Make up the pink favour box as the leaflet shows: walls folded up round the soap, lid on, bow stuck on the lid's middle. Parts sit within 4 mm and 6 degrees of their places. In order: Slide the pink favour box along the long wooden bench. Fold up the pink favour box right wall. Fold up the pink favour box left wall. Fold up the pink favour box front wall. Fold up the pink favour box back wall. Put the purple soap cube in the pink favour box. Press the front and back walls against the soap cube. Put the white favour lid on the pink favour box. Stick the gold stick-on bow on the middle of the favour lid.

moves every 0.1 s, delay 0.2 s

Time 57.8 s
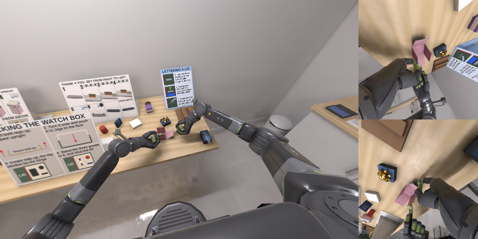C547 R487642364404526487526597504000t533578595i529610621m505541564r490538559l478537555e579596310 L470632352573485567490401490000t533422595i528392622m505459564r490462558l478463555e402620246

R471491495
R471498495 L500498499
R473504495
R479511496
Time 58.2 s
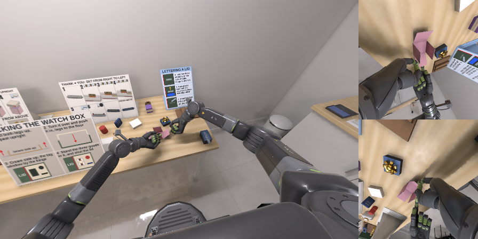C547 R478639362404526487526596504000t533578595i529610621m505541564r490538559l478537555e573595312 L470633352573486567490401490000t533422595i528390622m505459564r490462558l478463555e402620246

R485515497
R491515498
R494512498
R498507499
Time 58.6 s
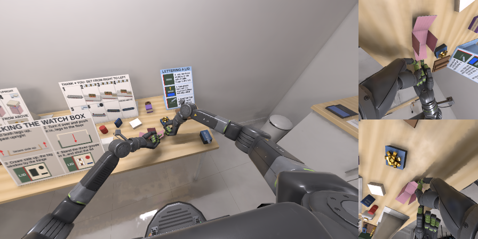C547 R469642361404526487526596504000t533578595i529610621m505541564r490538559l478537555e566597313 L470633352573486567490401490000t533422595i528390622m505459564r490462558l478463555e402620246

R499503498
hold
hold
hold
